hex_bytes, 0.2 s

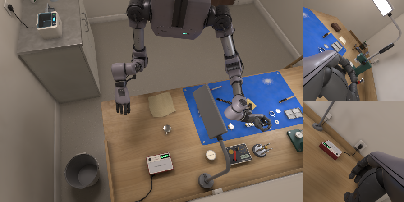R -119 1006 499, -3 97 -26, 23 -24 -94, 30, tips 15 24 124, 22 69 125, 5 69 125, -13 70 122, -33 71 109. L 682 1037 393, 59 14 -79, -77 -19 -61, 0, tips 15 -38 109, 21 -52 109, 5 -45 63, -12 -43 56, -28 -40 51. Base. Camera 1178, 2 88 48, 100 -2 0

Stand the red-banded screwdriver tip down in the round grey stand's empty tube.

800800800800800800AF48008008008008008008008008008008008008008008007EE868859800800800FFF800800800800800800800800800800800800800800800800800800
